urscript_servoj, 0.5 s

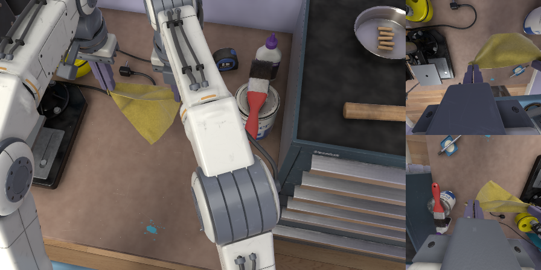R joints -27 27 66 0 87 -153, 699 31 253, 0 0 -100, 0 100 0, 3. L joints 0 16 82 0 82 0, 701 184 253, 0 0 -100, 0 -100 0, 2. Torso joints 556. Camera 294 -100 924, 44 10 -89, 19 -98 -1
servoj([-0.4759, 0.4651, 1.1530, -0.0007, 1.5263, -2.6674]) # right
rq_move(246) # right
servoj([-0.0024, 0.2874, 1.4231, -0.0009, 1.4291, -0.0004]) # left
rq_move(247) # left
set_torso([0.556])

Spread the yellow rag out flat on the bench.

servoj([-0.4757, 0.4658, 1.1515, -0.0006, 1.5273, -2.6676]) # right
rq_move(238) # right
servoj([-0.0025, 0.2883, 1.4221, -0.0009, 1.4296, 0.0000]) # left
rq_move(242) # left
